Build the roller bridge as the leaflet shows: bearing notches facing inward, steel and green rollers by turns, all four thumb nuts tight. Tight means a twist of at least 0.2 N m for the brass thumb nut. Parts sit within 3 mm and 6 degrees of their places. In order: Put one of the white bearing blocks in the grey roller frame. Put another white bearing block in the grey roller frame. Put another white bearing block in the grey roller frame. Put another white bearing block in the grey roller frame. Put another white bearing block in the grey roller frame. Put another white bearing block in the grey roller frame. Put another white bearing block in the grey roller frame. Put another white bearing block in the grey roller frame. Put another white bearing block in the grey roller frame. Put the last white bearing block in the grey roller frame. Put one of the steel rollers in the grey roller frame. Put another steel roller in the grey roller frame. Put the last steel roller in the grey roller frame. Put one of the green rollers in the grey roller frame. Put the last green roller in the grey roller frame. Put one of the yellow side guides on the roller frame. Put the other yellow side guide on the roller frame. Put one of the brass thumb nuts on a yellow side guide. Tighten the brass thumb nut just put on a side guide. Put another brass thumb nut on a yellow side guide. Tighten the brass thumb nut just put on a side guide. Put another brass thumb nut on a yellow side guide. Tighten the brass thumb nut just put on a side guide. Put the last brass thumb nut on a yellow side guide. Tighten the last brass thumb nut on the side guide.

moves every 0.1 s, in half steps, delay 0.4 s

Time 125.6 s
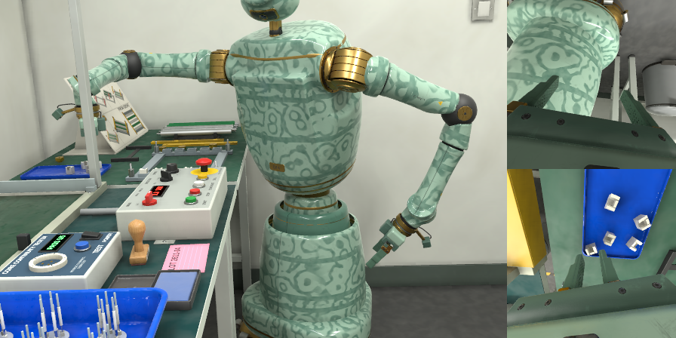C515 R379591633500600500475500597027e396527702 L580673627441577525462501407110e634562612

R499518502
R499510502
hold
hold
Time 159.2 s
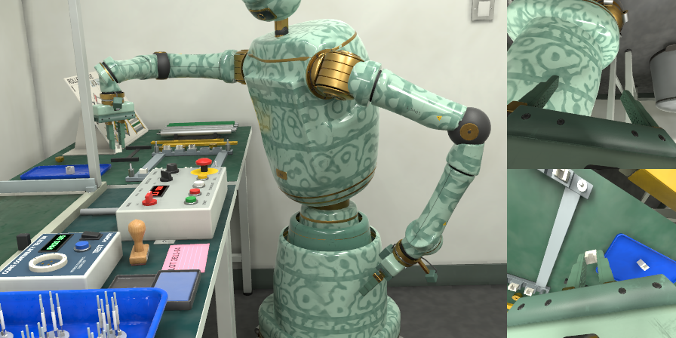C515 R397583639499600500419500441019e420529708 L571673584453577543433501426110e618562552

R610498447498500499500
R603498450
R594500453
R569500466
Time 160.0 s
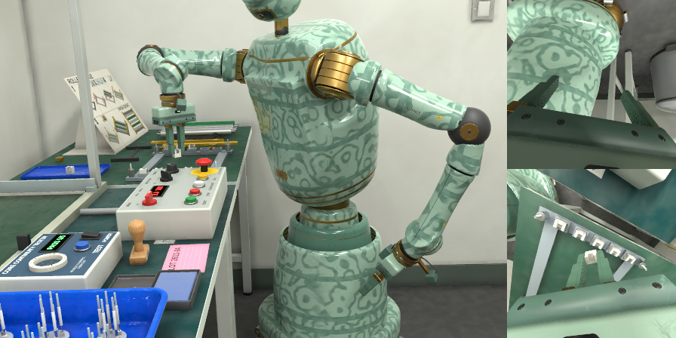C515 R442584617499600500419499441019e417523686 L572673584453577543433501426110e618562552

hold
hold
B500500494
B500500483
B500500471
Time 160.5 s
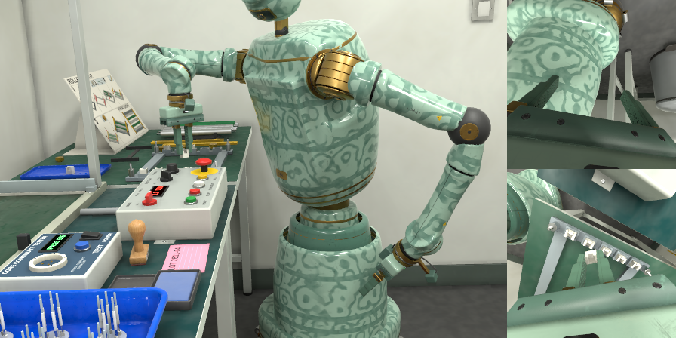C515 R446584616500600500419500441019e417522681 L571673584453577543433501426110e618562552

B499500460
B499500450
B500500442
B500500434
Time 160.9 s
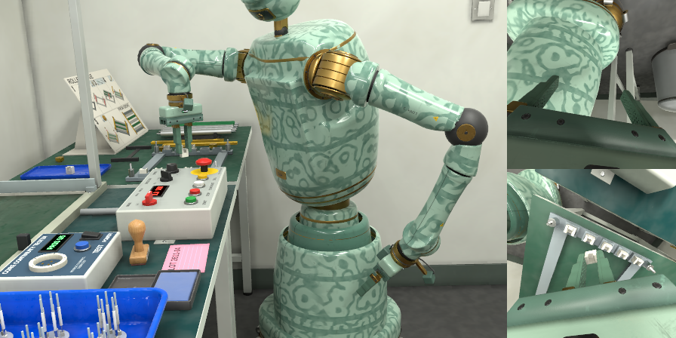C515 R445584618500600500418500443019e418522684 L570673584454577544431501427110e616562551

B499499429
B499499426
B499500424
B499500425
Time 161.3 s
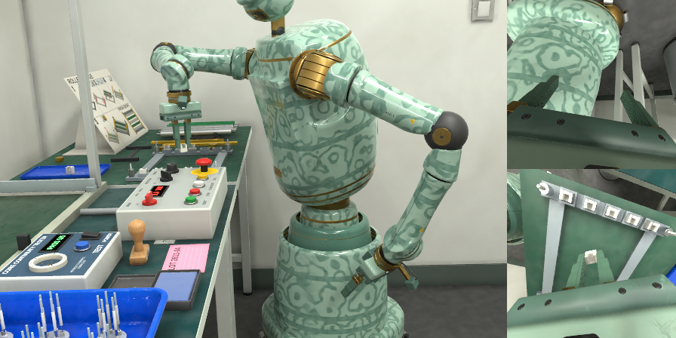C515 R443584637500600500409500458019e426522704 L559673581462577552420501440110e601562542

B499500429
B500500433
B500500439
B499500448
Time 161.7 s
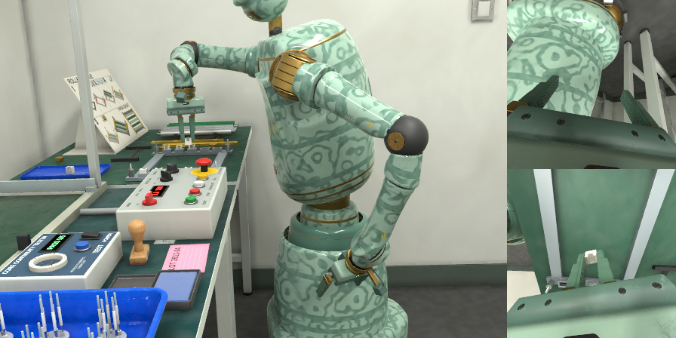C515 R444584662500600500402500480019e443522731 L545673581475577559408501460110e577562534

B499500458
B500499468
B500499480
hold
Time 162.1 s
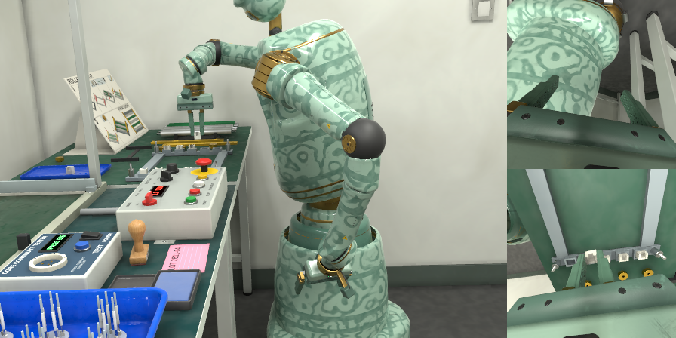C515 R450584683500600500400500500019e463522751 L533673584487577563402501479110e554562531

hold
hold
hold
hold
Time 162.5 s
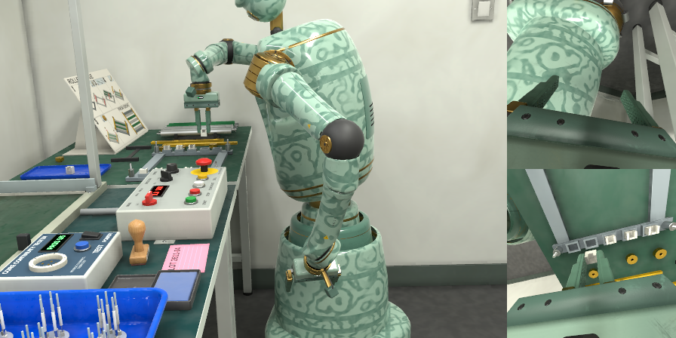C515 R454584691500600500400500508019e474522760 L528673586492577563401501487110e543562531

hold
R501506498
R499512497
R499524497
R498534496
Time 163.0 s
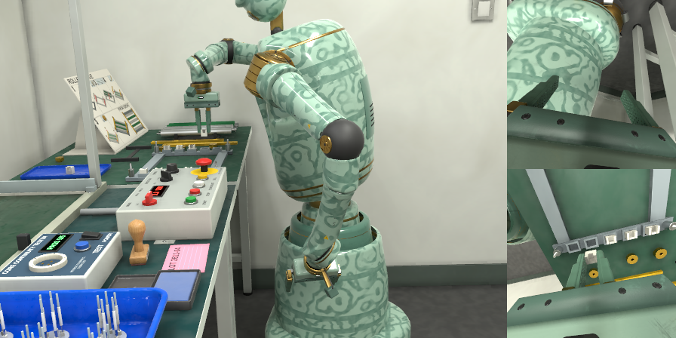C515 R454584691500600500400500508019e475522760 L528673586492577563401501487110e543562531

R499534494
R500528496500498500500
R501518498
R501512498
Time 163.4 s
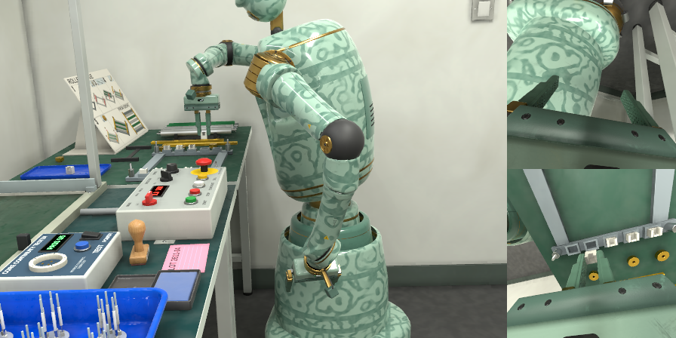C515 R454587691500600500400500508019e474524759 L528673586492577563401501487110e543562531

R501512498
R500514500
R500514500
R500510500
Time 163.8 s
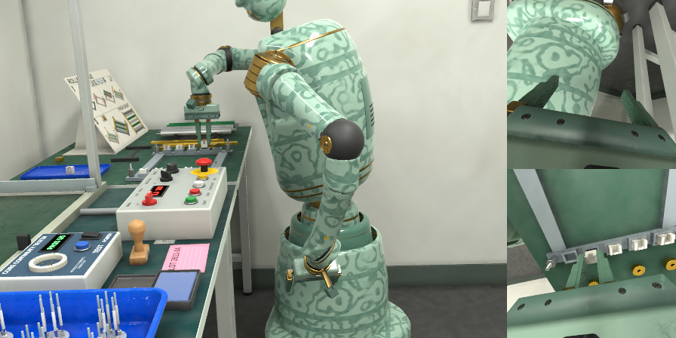C515 R453593690500600500400500507019e473529758 L528673586492577563401501487110e543562531

hold
hold
R500504500500500500514
R500504500500500500508
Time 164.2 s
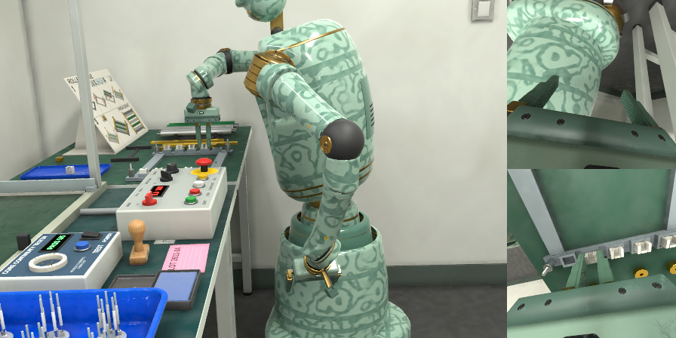C515 R453596690500600500400500507019e473531758 L528673586492577563401501487110e543562531

hold
hold
R502490501
R502472501
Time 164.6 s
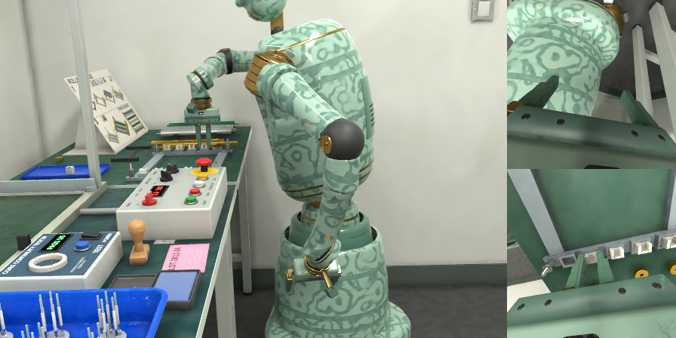C515 R453596690500600500400500507020e473531758 L529673586492577563401501487110e543562531

R498458511500504500500
R493452526500512500500
R484462554500522500504
R479482584500532500500
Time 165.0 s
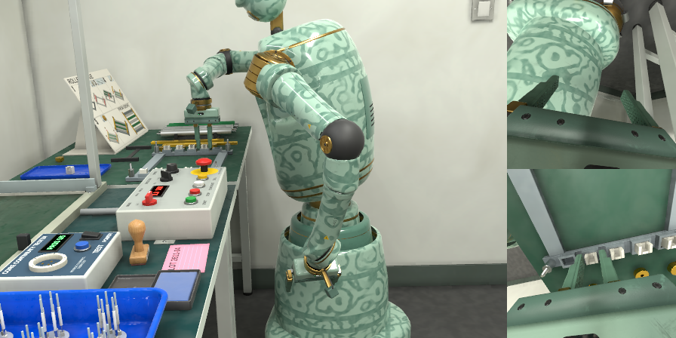C515 R453596690500600500400500507027e473531758 L528673586492577563401501487110e543562531

R473496604500538500497
R471500612500542500500
R470500614500546500500
R471500615502546501500
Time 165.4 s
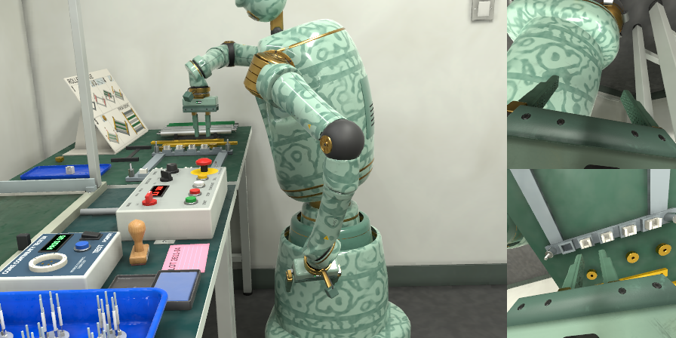C515 R451587696500600500401500516031e477524763 L528673586492577563401501487110e543562531

R471500615503544499500
R470500614501544498500
R470502614500546500500
R473502616502546501500
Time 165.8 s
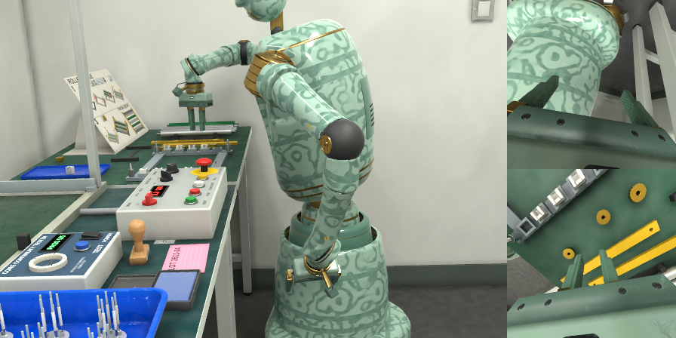C515 R445587720500600499412500547028e491525775 L528673586492577563401501487110e543562531

R475502612502544501500
R475500603502540501500
R477498580502532501500
R484498554502522501500
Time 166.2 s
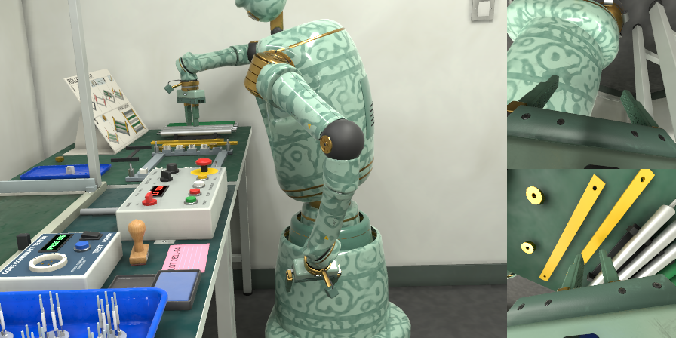C515 R439587745500600499433501574028e501526781 L528673586492577563401501487110e543562531

R492498528502512501500
R496498509
hold
hold
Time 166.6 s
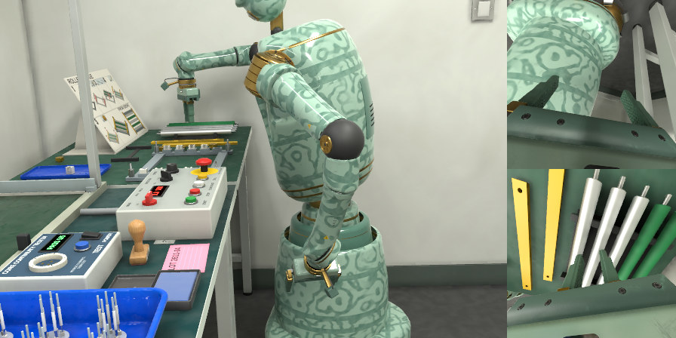C515 R433587768500600499458501591028e504527783 L528673586492577563401501487110e543562531

hold
B500500505
B500500515
B500500525
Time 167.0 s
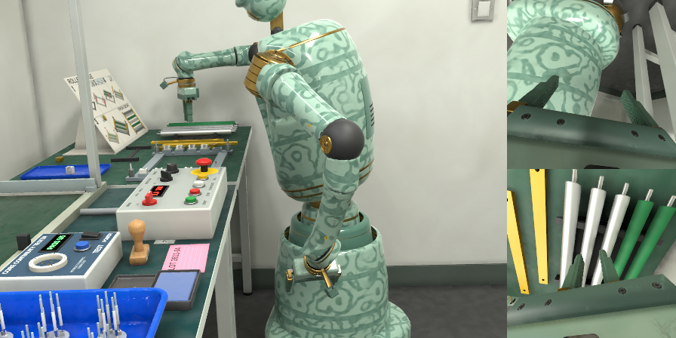C515 R432587771500600499463501593028e504527782 L528673586492577563401501487110e543562531

B501500535
B501500544
B500500553
B501500561
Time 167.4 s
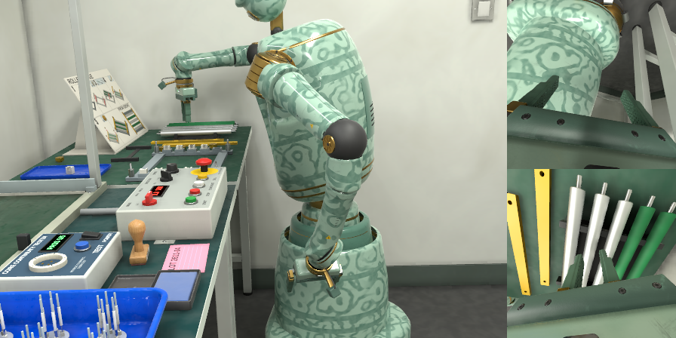C515 R430587769499600499460500592028e501527781 L530673585491577563401501485110e545562531

B501500566
B501500572
B501500576
B501500578
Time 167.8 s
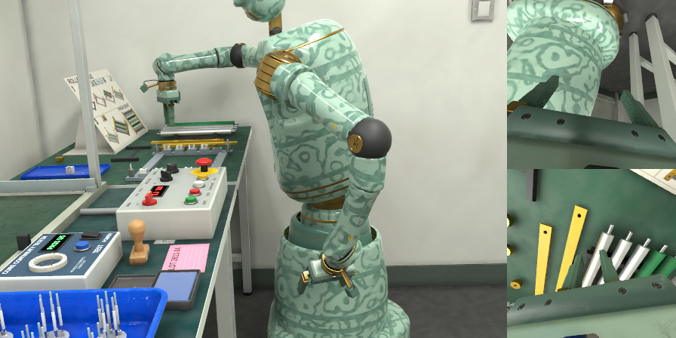C515 R414587752500600499449500586028e483527773 L538673583483577561404501472110e560562531

B501500578
B501500577
B501500575
B501500572
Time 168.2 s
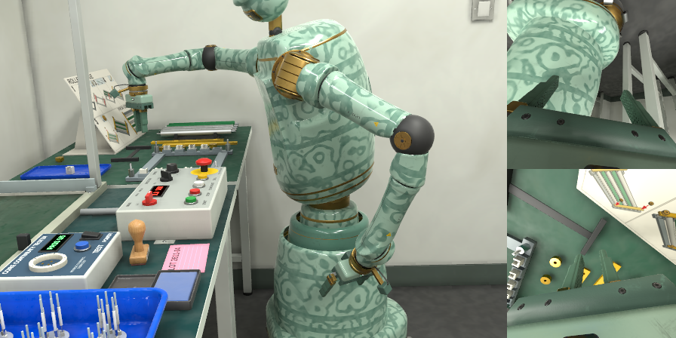C515 R394587719500600499431500573028e456527756 L551673581470577556412501452110e584562536

B500500567
B500500561
B501500553
B501500545
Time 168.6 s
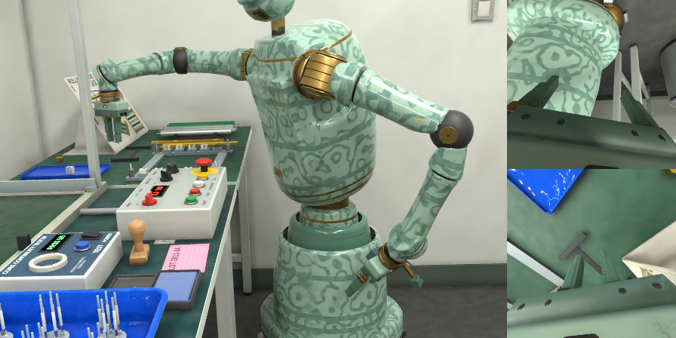C515 R381587685500600499418500557028e432527730 L564673583459577549424501435110e608562547

B500500535
B500500525
B500500515
hold
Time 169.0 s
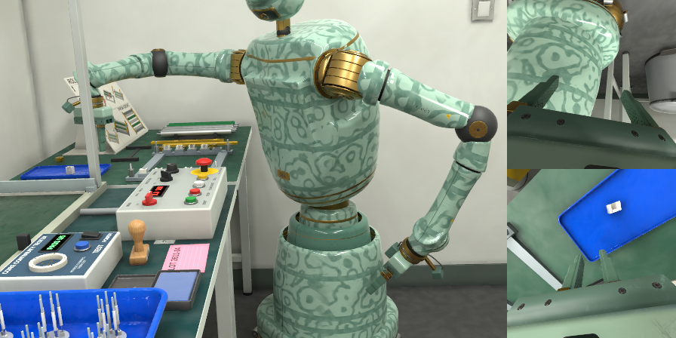C515 R376587647500600499407500538028e418527706 L576673587449577539440501420110e625562559

hold
R488498507 B500500500
R474500514
R451500525
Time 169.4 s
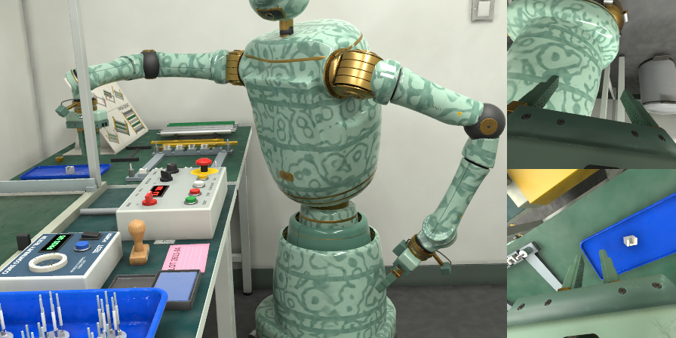C515 R377587633500600499405500530028e413527695 L581673589446577534447501415110e632562566

R432500535
R431502537502500501500
R443504530
R465514518
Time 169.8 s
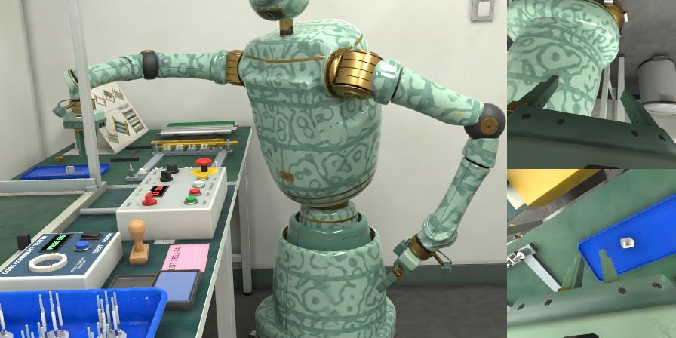C515 R374587634500600499404500529028e413527695 L581673589446577534447501415110e632562566

R484524511
R495516504
hold
hold
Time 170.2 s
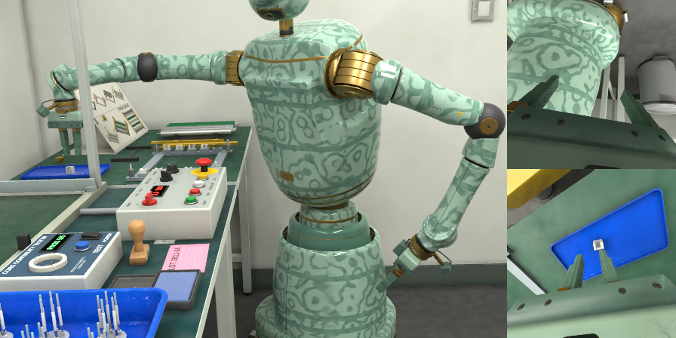C515 R360587641501600500404501530028e412529691 L581673589446577534447501415110e632562566

hold
R499508497500502500500
R499516494
R499524494500502500500
